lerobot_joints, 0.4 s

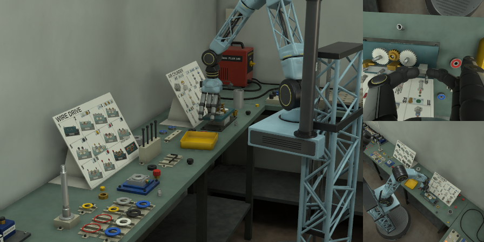R joints 35 22 27 126 -24 36 -93, 557 -118 89, 1 -7 -100, -23 97 -7, 15, tips 0 -22 158, 30 103 173, 0 16 160, -30 100 175. Torso joints 479. Base. Camera -812 2098 809, 55 -78 -28, -82 -57 -1
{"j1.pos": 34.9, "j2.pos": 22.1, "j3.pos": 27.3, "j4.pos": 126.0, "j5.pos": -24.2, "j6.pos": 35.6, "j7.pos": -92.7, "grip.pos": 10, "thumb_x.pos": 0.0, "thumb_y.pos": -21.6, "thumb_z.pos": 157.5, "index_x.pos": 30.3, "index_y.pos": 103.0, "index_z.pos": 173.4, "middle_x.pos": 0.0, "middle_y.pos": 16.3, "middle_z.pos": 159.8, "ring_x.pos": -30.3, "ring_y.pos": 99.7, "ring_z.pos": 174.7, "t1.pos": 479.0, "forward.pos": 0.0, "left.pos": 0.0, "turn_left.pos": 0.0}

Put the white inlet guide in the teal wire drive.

{"j1.pos": 34.6, "j2.pos": 22.6, "j3.pos": 26.9, "j4.pos": 126.0, "j5.pos": -24.7, "j6.pos": 35.0, "j7.pos": -92.2, "grip.pos": 0, "thumb_x.pos": 0.0, "thumb_y.pos": -19.4, "thumb_z.pos": 156.6, "index_x.pos": 30.3, "index_y.pos": 104.0, "index_z.pos": 172.4, "middle_x.pos": 0.0, "middle_y.pos": 12.4, "middle_z.pos": 158.9, "ring_x.pos": -30.3, "ring_y.pos": 99.4, "ring_z.pos": 174.9, "t1.pos": 479.0, "forward.pos": 0.0, "left.pos": 0.0, "turn_left.pos": 0.0}
